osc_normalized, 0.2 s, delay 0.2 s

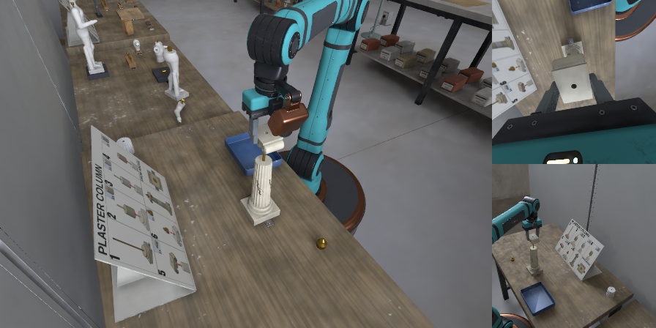R 471 94 298, 0 0 -100, -94 33 0, 56. Camera 913 439 717, -54 -50 -68, -69 72 2

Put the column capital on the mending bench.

[0.013, 0.058, 0.023, 0.000, 0.000, 0.000, 0.06]
